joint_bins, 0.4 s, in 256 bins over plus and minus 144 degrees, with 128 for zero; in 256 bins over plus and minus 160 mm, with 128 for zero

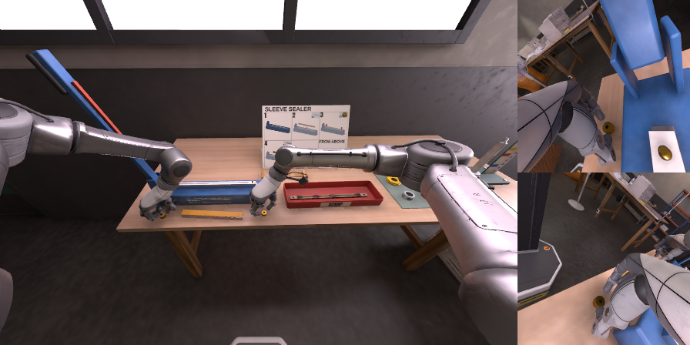R joints 77 43 -79 102 115 -58 -58, 545 -19 16, 0 -1 -100, -52 85 0, 16, tips 16 29 122, 17 73 123, 7 47 80, -11 44 71. L joints 93 59 -116 92 -85 89 -14, 531 360 16, 0 0 -100, 52 -85 0, 15, tips 16 -29 123, 18 -73 124, 7 -47 80, -11 -43 71. Torso joints 703. Base. Head 0 40. Camera 142 1 551, 76 0 -65, 0 -100 0

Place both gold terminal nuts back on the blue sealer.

127 128 128 128 127 129 128 38 128 128 128 128 128 128 128 128 128 128 128 128 127 128 128 128 128 127 128 37 128 128 128 128 128 128 128 128 128 128 128 128 128 128 128 128 128 128
